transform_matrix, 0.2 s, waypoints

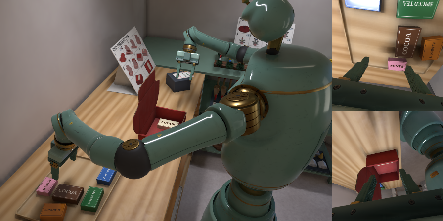R 478 -183 1001, -18 54 -82, -95 -33 -1, 55. L 550 496 900, 23 5 -97, -24 97 -1, 85. Base. Camera -74 860 1597, 43 -70 -56, -83 -55 5
right matrix: 0.272 -0.945 -0.181 0.478 -0.773 -0.327 0.544 -0.183 -0.573 -0.008 -0.820 1.001; gripper: 0.055
left matrix: -0.942 -0.242 0.233 0.550 -0.238 0.970 0.046 0.496 -0.237 -0.012 -0.971 0.900; gripper: 0.085
base: 0.000 0.000 0.000

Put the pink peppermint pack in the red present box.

right matrix: 0.272 -0.945 -0.182 0.478 -0.773 -0.327 0.544 -0.183 -0.574 -0.007 -0.819 1.001
left matrix: -0.883 -0.398 0.250 0.589 -0.384 0.917 0.106 0.545 -0.271 -0.003 -0.963 0.881
